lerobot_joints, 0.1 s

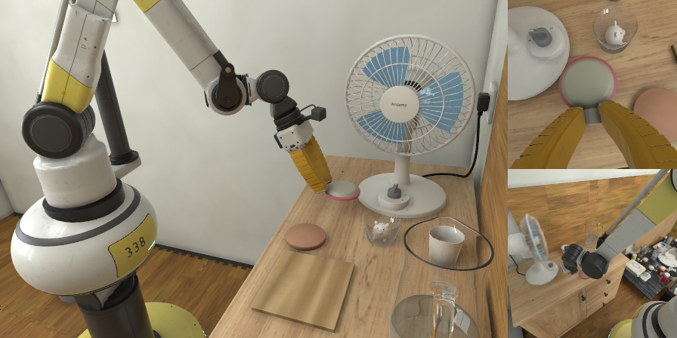R joints -31 30 150 -14 68 34, 540 237 80, 44 0 -90, 0 -100 0, 18. Torso joints 11. Camera 751 -536 522, -41 80 -44, 91 41 -9
{"j1.pos": -31.0, "j2.pos": 30.2, "j3.pos": 150.1, "j4.pos": -14.3, "j5.pos": 67.7, "j6.pos": 33.9, "grip.pos": 16, "t1.pos": 11.0}

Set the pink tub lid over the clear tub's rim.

{"j1.pos": -26.2, "j2.pos": 31.1, "j3.pos": 147.0, "j4.pos": -12.8, "j5.pos": 66.0, "j6.pos": 29.0, "grip.pos": 11, "t1.pos": 10.9}
